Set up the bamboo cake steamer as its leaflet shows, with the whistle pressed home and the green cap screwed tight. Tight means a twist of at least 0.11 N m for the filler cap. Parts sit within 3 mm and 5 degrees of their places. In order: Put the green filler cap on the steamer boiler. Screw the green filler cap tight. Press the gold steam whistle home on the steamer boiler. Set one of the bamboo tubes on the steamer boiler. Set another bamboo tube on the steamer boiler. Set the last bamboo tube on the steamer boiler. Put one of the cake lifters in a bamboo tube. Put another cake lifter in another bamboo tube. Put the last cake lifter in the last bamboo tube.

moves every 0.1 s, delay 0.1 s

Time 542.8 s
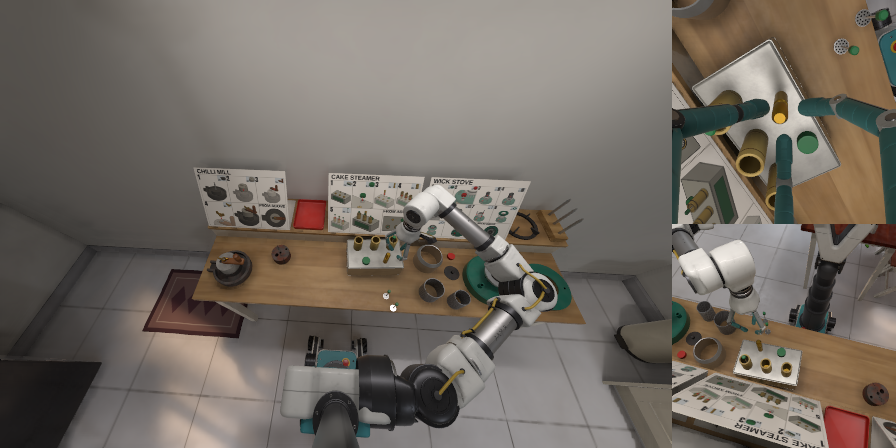C558 R559715342500600500414500449030t500479700i518510700m482511700e627660287

R494534452
R494539455
R493544459
R493549463
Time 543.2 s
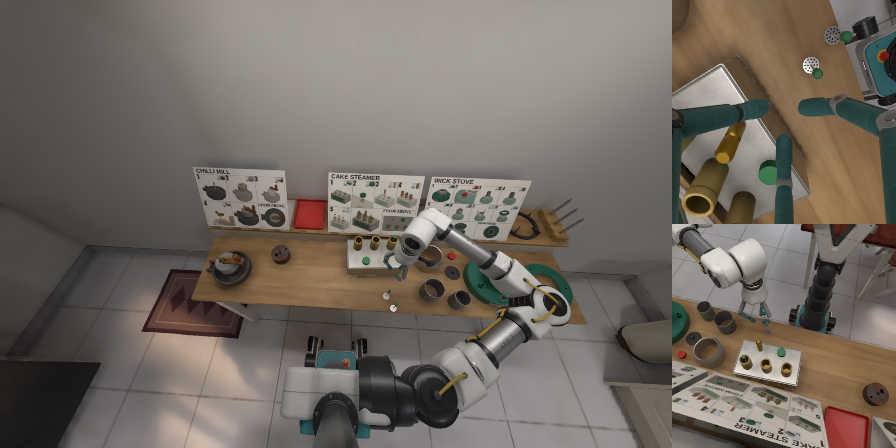C558 R558724328500600499414500449030t500479700i518510700m482511700e631661281

R495550471
R497548479
R499540487
R500531491
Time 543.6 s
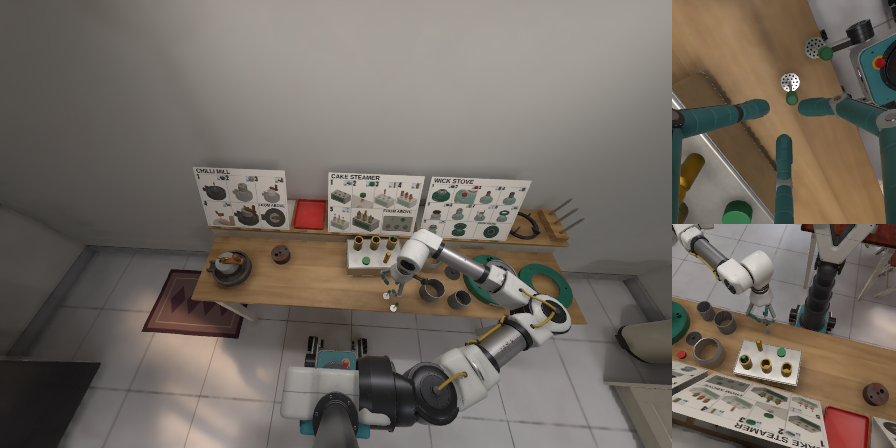C558 R557741319500600499414499449030t500479700i518510700m482511700e633667276

R500519496
hold
R499502499
hold
